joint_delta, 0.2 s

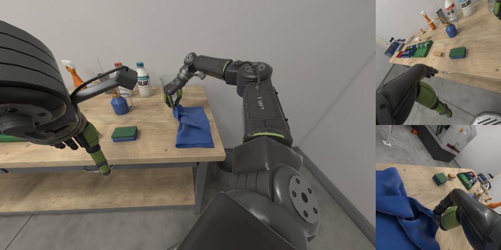R joints -57 121 49 59 152 -82 -86, 507 -416 72, 5 8 -100, 25 96 9, 0, tips 14 34 123, 21 47 125, 4 48 126, -12 47 121, -27 49 109. L joints 128 10 -87 110 -88 93 -79, 356 -55 166, 0 0 -100, -100 0 0, 96, tips 15 12 123, 21 -106 124, 4 -106 125, -13 -107 122, -28 -104 102. Torso joints 315. Head -47 39. Camera 80 -66 395, 53 -57 -63, -73 -68 0

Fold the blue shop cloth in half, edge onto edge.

R531455495493494503531500t507543476i497476487m501486492r500500500l500500500 L499500499500499500499500
